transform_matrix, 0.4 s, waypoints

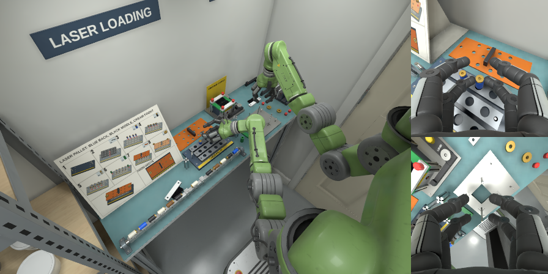R 595 -358 165, 4 -4 -100, -66 -75 0, 30, tips 19 -23 146, 18 23 146, -18 23 146, -18 -23 146. L 668 -57 65, 72 47 -51, 54 -84 -1, 30, tips 18 23 147, 18 -23 146, -18 -13 148, -18 15 148. Base. Camera 151 381 874, 48 -40 -78, -64 -77 0
right matrix: 0.748 -0.663 0.041 0.595 -0.662 -0.749 -0.037 -0.358 0.055 0.001 -0.998 0.165; gripper: 0.030; thumb: 0.019 -0.023 0.146; index: 0.018 0.023 0.146; middle: -0.018 0.023 0.146; ring: -0.018 -0.023 0.146
left matrix: 0.432 0.540 0.722 0.668 0.265 -0.842 0.471 -0.057 0.862 -0.012 -0.507 0.065; gripper: 0.030; thumb: 0.018 0.023 0.147; index: 0.018 -0.023 0.146; middle: -0.018 -0.013 0.148; ring: -0.018 0.015 0.148
base: 0.000 0.000 0.000

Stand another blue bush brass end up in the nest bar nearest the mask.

right matrix: 0.748 -0.663 0.041 0.595 -0.661 -0.749 -0.037 -0.358 0.055 0.001 -0.998 0.165; index: 0.018 0.022 0.147; middle: -0.018 0.023 0.147; ring: -0.018 -0.023 0.147
left matrix: 0.433 0.538 0.723 0.668 0.267 -0.843 0.467 -0.056 0.861 -0.009 -0.509 0.064; middle: -0.018 -0.007 0.146; ring: -0.018 0.008 0.146
